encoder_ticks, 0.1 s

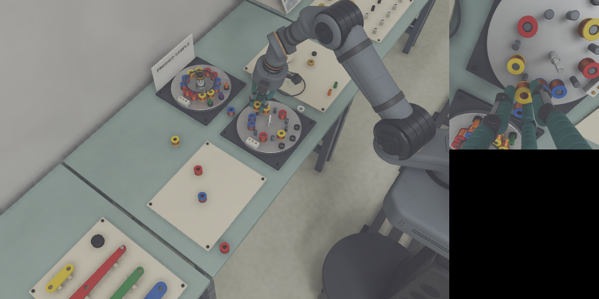R joints -26 40 52 93 4 30 -106, 655 -16 934, 19 4 -98, -95 26 -17, 26. Torso joints 868. Base. Camera 177 755 2035, 35 -42 -84, -79 -61 -2
1749,2505,2640,3103,2092,2390,837,26,868,0,0,2048

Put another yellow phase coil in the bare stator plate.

1750,2506,2642,3104,2091,2388,838,17,868,0,0,2048
